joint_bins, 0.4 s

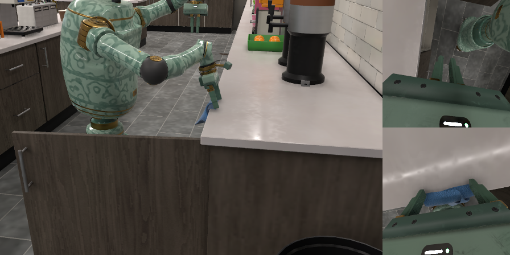R joints 82 34 -78 105 94 -108 104, 539 -131 887, 30 0 -95, -1 -100 0, 100. L joints 122 69 -82 121 160 -116 7, 386 256 1107, 1 -29 -96, -100 0 -1, 14. Torso joints 269. Camera 659 -1584 1366, -14 91 -38, 99 16 1

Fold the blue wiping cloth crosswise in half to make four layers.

130 116 133 93 125 135 100 231 128 128 128 128 128 128 128 33 128
